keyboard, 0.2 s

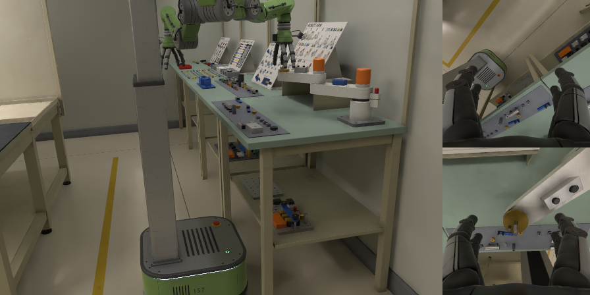R 280 193 1829, 0 100 0, 20 0 -98, 126, tips 19 -74 147, 18 74 146, -18 74 146, -18 -73 146. L -267 204 2096, 0 100 0, 52 0 85, 126, tips 18 74 147, 18 -74 147, -18 -74 147, -18 74 147. Base. Camera 1196, -1 30 95, 100 4 0

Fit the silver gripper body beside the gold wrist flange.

R> a6 r1 s1 e1 x3 thumb 0 9 0 index 0 -6 0 middle 0 -7 0 ring 0 7 0
